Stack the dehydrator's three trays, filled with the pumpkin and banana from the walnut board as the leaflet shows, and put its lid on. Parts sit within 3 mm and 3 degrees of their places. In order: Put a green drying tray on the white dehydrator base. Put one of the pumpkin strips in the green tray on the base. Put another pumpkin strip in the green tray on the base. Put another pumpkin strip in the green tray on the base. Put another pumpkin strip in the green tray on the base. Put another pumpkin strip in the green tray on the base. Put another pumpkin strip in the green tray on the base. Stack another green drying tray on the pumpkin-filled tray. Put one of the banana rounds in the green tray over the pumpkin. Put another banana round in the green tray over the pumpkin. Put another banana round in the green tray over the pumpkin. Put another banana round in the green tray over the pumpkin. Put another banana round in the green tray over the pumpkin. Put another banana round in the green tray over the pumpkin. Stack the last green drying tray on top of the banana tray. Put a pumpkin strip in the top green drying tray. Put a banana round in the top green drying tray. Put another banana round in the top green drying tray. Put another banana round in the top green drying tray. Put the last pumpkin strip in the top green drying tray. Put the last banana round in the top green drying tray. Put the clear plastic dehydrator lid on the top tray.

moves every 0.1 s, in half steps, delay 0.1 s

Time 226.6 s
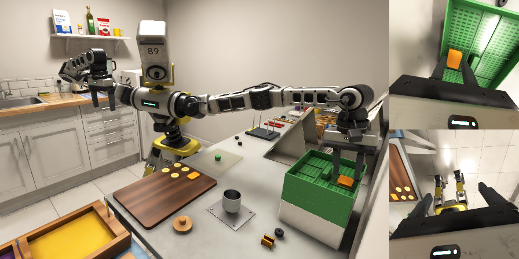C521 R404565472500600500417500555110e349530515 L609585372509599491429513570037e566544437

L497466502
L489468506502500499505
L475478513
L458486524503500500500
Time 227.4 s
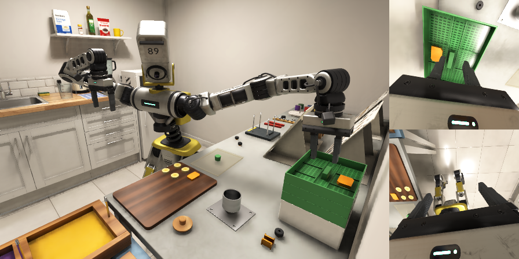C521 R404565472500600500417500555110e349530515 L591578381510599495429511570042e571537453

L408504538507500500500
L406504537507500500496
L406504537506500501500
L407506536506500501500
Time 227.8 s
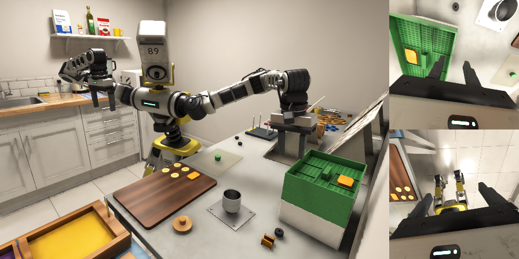C521 R404565472500600500417500555110e349530515 L571579389511599499429509570041e571533461

L407508536507500500500
L406512534507498500500
L407516532507498500500
L407520529506500501500
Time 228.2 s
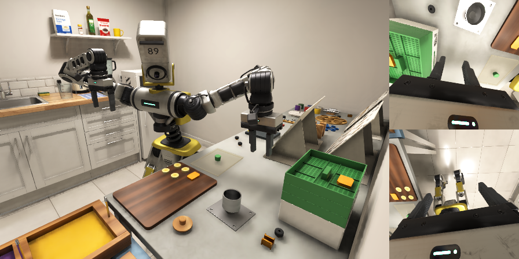C521 R404565472500600500417500555110e349530515 L551582397513599504429506570041e570530462

L406524527507500502500
L409528528507500500500
L410530529507500500500
L411532528506500501500
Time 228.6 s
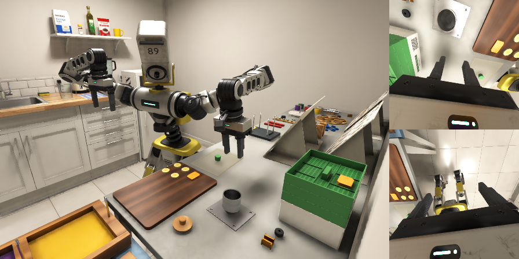C521 R404565472500600500417500555110e349530515 L529588404513599509429503570041e568530456

L413534530506500501500
L414538531506500501500
L415540533
L417540536503498500500
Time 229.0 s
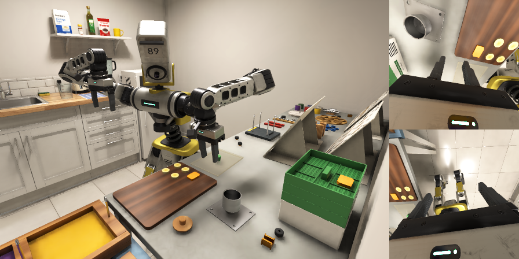C521 R404565472500600500417500555110e349530515 L512595410514598512429501570041e565533443

L420540536503498500500
L424540539
L426542545
L431540548501500502500
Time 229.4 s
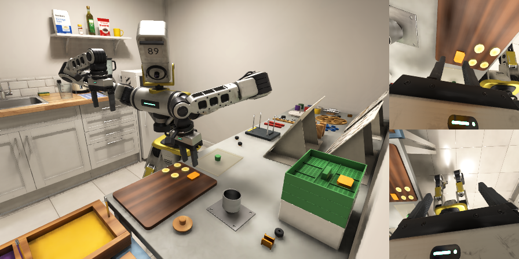C521 R404565472500600500417500555110e349530515 L494605421514598513428501569041e555531431

L437540546
L450542540
L465544530
L480542517
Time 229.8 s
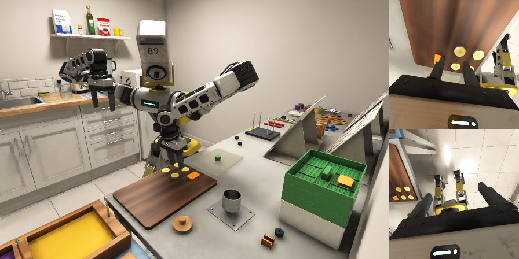C521 R404565472500600500417500555110e349530515 L485613428514598514428501569041e540524423

L490538507
L496532501
L500526500
L502522499
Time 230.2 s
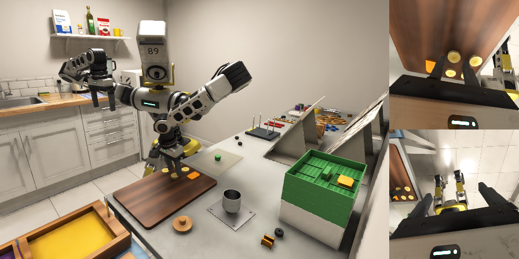C521 R404565472500600500417500555110e349530515 L484621429514598514428500569041e536525419

L500518497
L499514498
L500508500
L501504502
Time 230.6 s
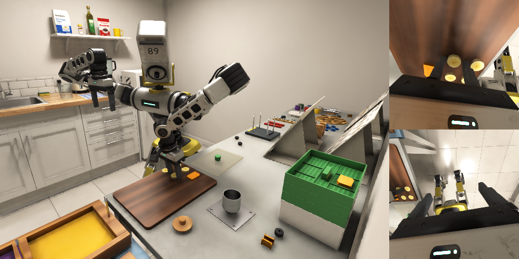C521 R404565472500600500417500555110e349530515 L484624429514598514428500569041e534526417

L500502500
hold
hold
L500500500500500500495
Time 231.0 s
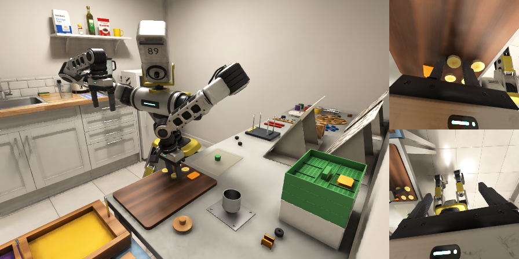C521 R404565472500600500417500555110e349530515 L484624429514598514428500569041e534526417

hold
L500500500500500500495
hold
L500500500500500500495
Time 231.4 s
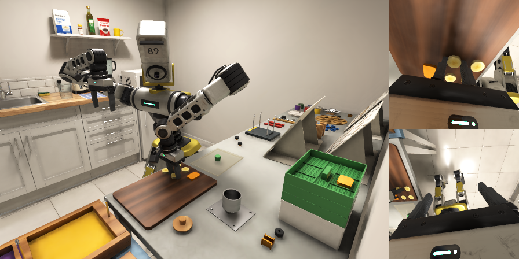C521 R404565472500600500417500555110e349530515 L484624429513598514428500569032e534526417

hold
L500500500500500500495
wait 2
L500496500500500500504
L500492500
L501488502
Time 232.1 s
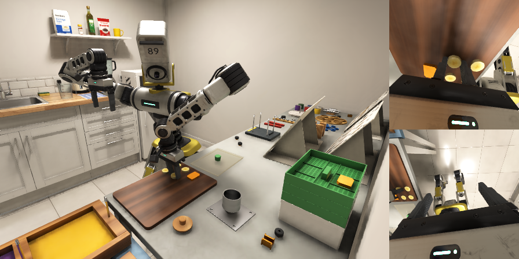C521 R404565472500600500417500555110e349530515 L484623429513598513428500569031e534526418

L501484502
L500474500
L503466498500502500500
L512460489500508500500
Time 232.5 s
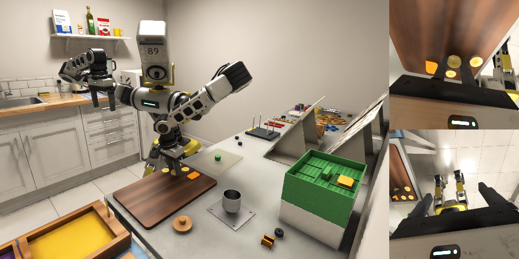C521 R404565472500600500417500555110e349530515 L484618429513598513428500570031e538525421

L522460479500516500500
L532462469502522499500
L542464462502526499500
L551462455500530500500
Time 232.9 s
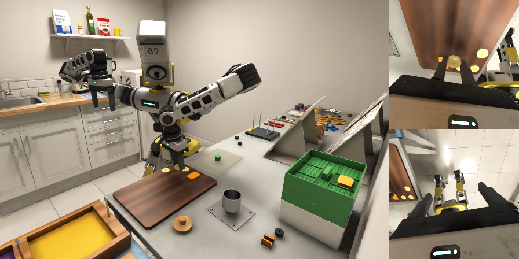C521 R403565472500600500417500555110e349530515 L491609423515598512440499580031e549528427

L560460451499532498500
L565458450499534498500
L567458453499534498500
L571458455500532497500e538510544
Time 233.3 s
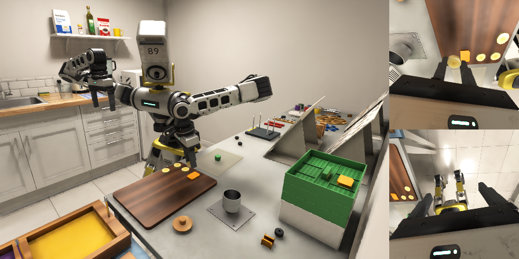C521 R404565472500600500417500555110e349530516 L504600412516598508462499592031e563540434

L575458457500530497500e526478555
L578458460498530497500
L579460459499530498500
L579462459499528498500
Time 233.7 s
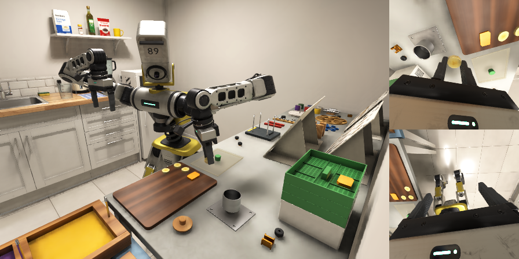C521 R404565472500600500417500555110e349530516 L521591403518598504484499599031e568536446

L579464462499526498500
L582468462499528498500
L583470461499528498500
L583474461499526498500
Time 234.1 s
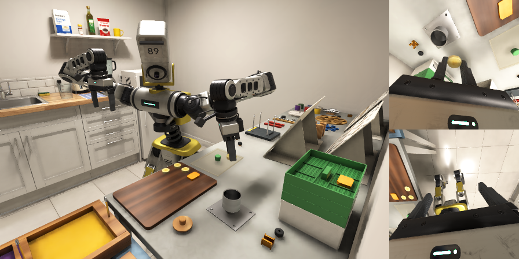C521 R404565472500600500417500555110e349530515 L541583394519598499507500600031e570535454

L583476461500526497500
L583482461502526499500
L582488457500526500500
L580494454499526498500
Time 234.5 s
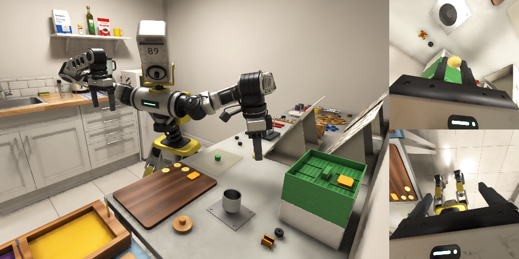C521 R404565472500600500417500555110e349530516 L557580386518598496523499597031e571536455

L579498452499526498500
L579500449499526498500
L578502447499528498500
L575502447499528498500
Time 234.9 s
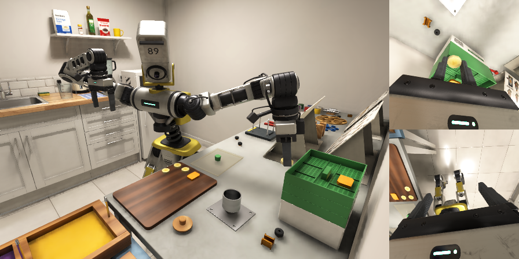C521 R404565472500600500417500555110e349530516 L574580376517598493542499591031e571539451

L574502445499524498500
L569500449499520498500
L561500455499514498500
L550502463499508498500
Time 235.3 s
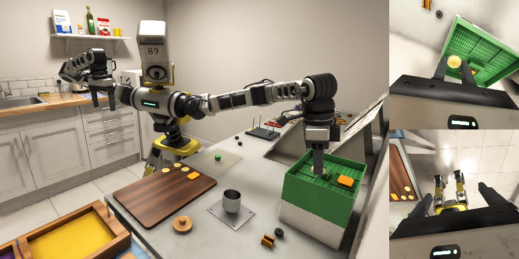C521 R404565472500600500417500555110e349530516 L589580365516598490555500583031e568544440

L541506468
L531508475
L523512481
L517508485
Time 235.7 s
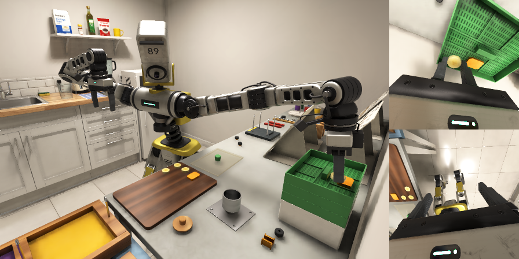C521 R404565472500600500417500555110e349530515 L596582360516598490556499583031e562544432

L510504490
L505502494
hold
hold
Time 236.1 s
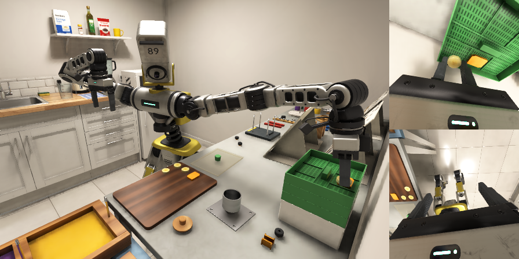C521 R404565472500600500417500555110e349530515 L598582359516598489556500583031e560543429

hold
L498504504
L496506505501502502500
L497512502
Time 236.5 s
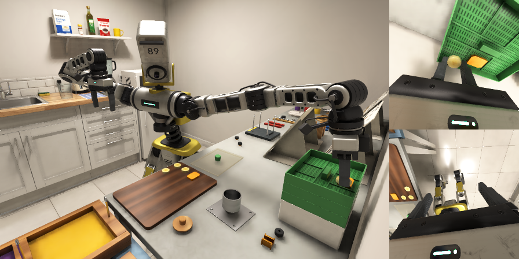C521 R404565472500600500417500555110e349530515 L598583359516598489557500582031e561544430

L498516501500500500500
L500520500
L500520500
L500520500
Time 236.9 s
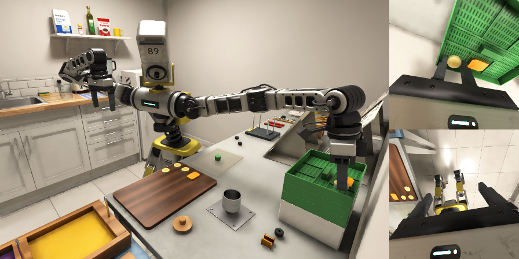C521 R404565472500600500417500555110e349530515 L597587359516598489557500582031e563547431

L500518500
L499516498
L499514498
L500510500
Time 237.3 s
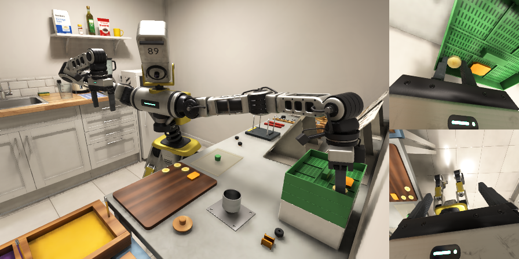C521 R404565472500600500417500555110e349530515 L597590359516598490557500582031e564549432

L500506500
L500504500
L500504500
hold
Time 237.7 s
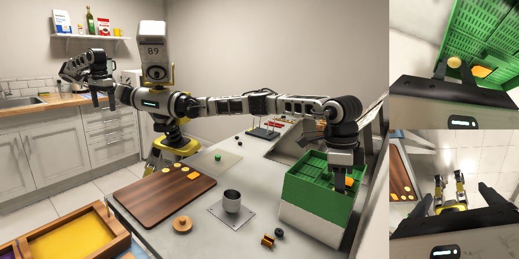C521 R404565472500600500417500555110e349530515 L597592359516598489557500582031e564549432

hold
hold
L500500500500500500514
L500500500500500500505
hold
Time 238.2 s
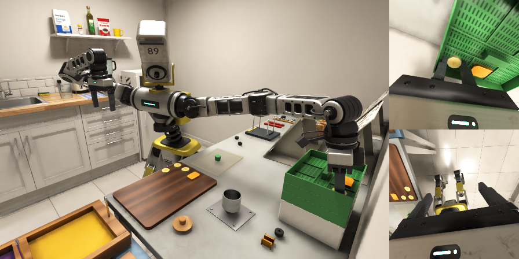C521 R404565472500600500417500555110e349530515 L597592359516598489557500582046e564550432

hold
L500498500
L500494500
L500486500
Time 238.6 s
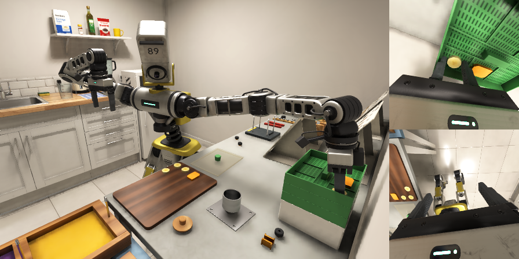C521 R404565472500600500417500555110e349530515 L597591359516598489557500582036e564549432

L500478500
L500472500
L500468500
L500466500
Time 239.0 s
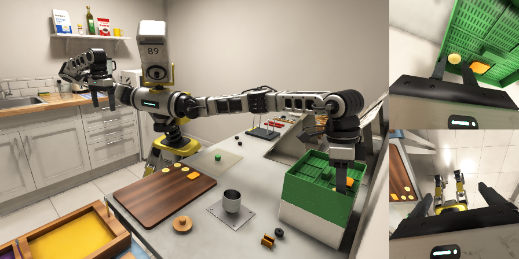C521 R404565472500600500417500555110e349530515 L597586359516598489557500582036e562546431

L500466500
L492470506500496500505
L476478515500490500500e518504521
L463486524500484500500
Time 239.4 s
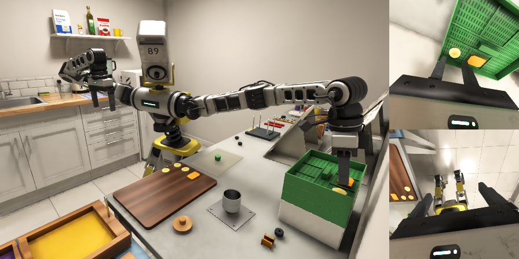C521 R404565472500600500417500555110e349530515 L596579360516598490555500583041e562543432

L456494528500482500500e530506540
L453498530500480500500
L443500537501474502500
L430504544501470502500
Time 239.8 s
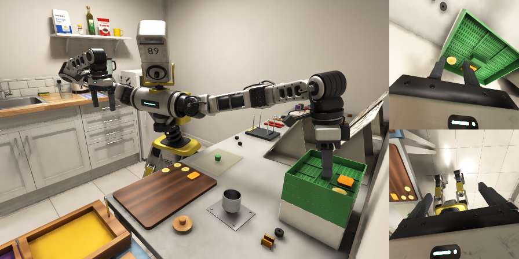C521 R404565472500600500417500555110e349530515 L586578366518598492542500591041e568544441

L426504547501466502500
L424504546501466502500e504466536
L423504547501466502500
L418504550501464502500
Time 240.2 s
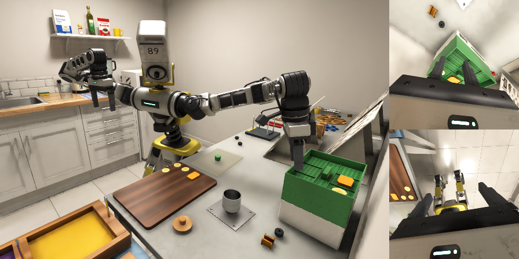C521 R404565472500600500417500555110e349530515 L570579376519598496519500598041e570538449

L415504550501464502500e495470521
L414506548501466502500e486456518
L413510547500466500500
L414512546500466500500
